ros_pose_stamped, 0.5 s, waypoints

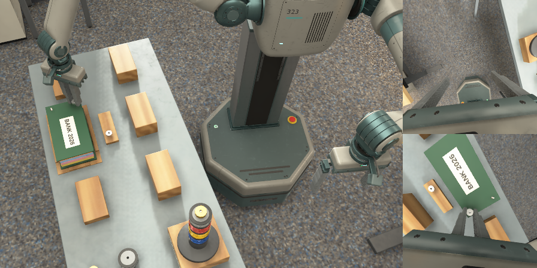R 172 -764 880, 1 0 -100, -45 -89 -1, 19. L 639 -27 1026, 0 0 -100, 0 -100 0, 128. Base. Camera 1058 -482 1986, -54 10 -84, 12 99 4
right_pose: {position: {x: 0.1723, y: -0.7644, z: 0.8799}, orientation: {x: -0.972, y: 0.234, z: -0.005, w: 0.002}}
right_gripper: {position: 0.0190}
left_pose: {position: {x: 0.6391, y: -0.0267, z: 1.0261}, orientation: {x: -1.000, y: 0.000, z: 0.001, w: 0.001}}
left_gripper: {position: 0.1280}
base: {forward: 0.0000, left: 0.0000, turn_left: 0.000}

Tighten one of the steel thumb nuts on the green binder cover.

right_pose: {position: {x: 0.1724, y: -0.7652, z: 0.8806}, orientation: {x: -0.952, y: 0.305, z: 0.001, w: 0.001}}
right_gripper: {position: 0.0128}
left_pose: {position: {x: 0.6389, y: -0.0265, z: 1.0263}, orientation: {x: -1.000, y: 0.000, z: 0.001, w: 0.001}}
base: {forward: -0.0002, left: 0.0000, turn_left: 0.000}
